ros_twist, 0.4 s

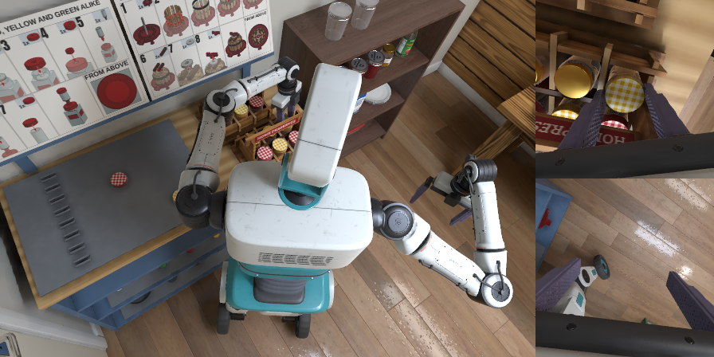R 190 -484 1007, 0 0 -100, -50 -86 0, 128. L 563 -5 926, -7 -10 -99, 84 -54 -1, 57. Base. Camera -311 116 2054, 48 -5 -88, 4 -100 8

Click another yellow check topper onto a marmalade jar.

right_twist: {linear: {x: 0.000, y: 0.000, z: 0.000}, angular: {x: 0.00, y: 0.00, z: 0.00}}
right_gripper: {position: 0.128}
left_twist: {linear: {x: -0.001, y: 0.001, z: -0.008}, angular: {x: 0.00, y: 0.00, z: 0.00}}
left_gripper: {position: 0.047}
cmd_vel: {linear: {x: 0.000, y: 0.000}, angular: {z: 0.000}}
